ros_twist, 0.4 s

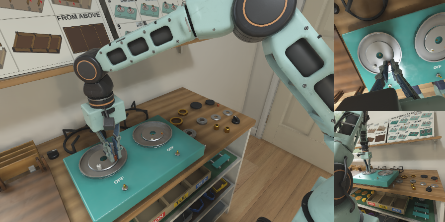R 536 288 872, 0 1 -100, 0 -100 -1, 11. Base. Camera 101 426 1291, 66 -53 -53, -64 -77 -2

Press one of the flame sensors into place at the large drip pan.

twist: {linear: {x: 0.000, y: -0.002, z: -0.017}, angular: {x: 0.00, y: 0.00, z: 0.00}}
gripper: {position: 0.000}
cmd_vel: {linear: {x: 0.000, y: 0.000}, angular: {z: 0.000}}
